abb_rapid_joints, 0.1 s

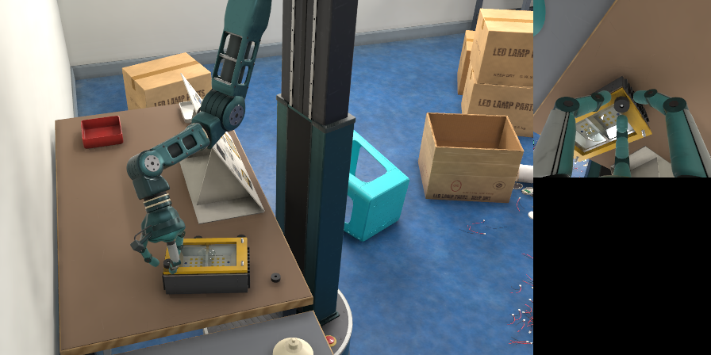R joints -17 16 75 38 -78 107, 457 184 99, -1 0 -100, -6 -100 0, 40, tips 0 -28 153, 25 14 153, -25 14 152. Torso joints 844. Base. Camera 867 1204 1117, -46 -67 -58, -83 56 0
MoveAbsJ [-16.9,16.2,74.6,38.0,-78.0,106.8], vmax, fine, tool0;
g_MoveTo 39.9;
Set_thumb [0.0,-28.0,152.6];
Set_index [24.6,14.2,152.5];
Set_middle [-24.5,14.2,152.0];
Set_torso [844.3];
Set_base [0.0,0.0,0.0];

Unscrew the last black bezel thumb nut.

MoveAbsJ [-20.2,11.1,81.8,26.4,-62.7,135.9], vmax, fine, tool0;
g_MoveTo 40.0;
Set_thumb [0.0,-28.2,152.7];
Set_index [24.1,14.5,152.5];
Set_middle [-25.2,14.5,152.5];
Set_base [-0.1,0.0,0.0];
